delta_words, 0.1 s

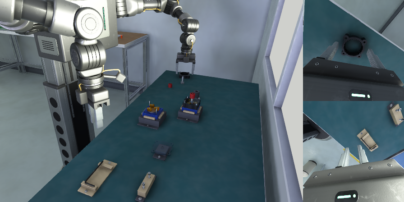R -166 369 560, 0 100 0, 61 0 -80, 26. L 217 485 1312, 0 100 0, 99 0 -11, 88. Base. Camera 515, 0 47 88, 100 -1 0

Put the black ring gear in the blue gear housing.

R right 0 L left 1 down 11 near 1 tipaway 0
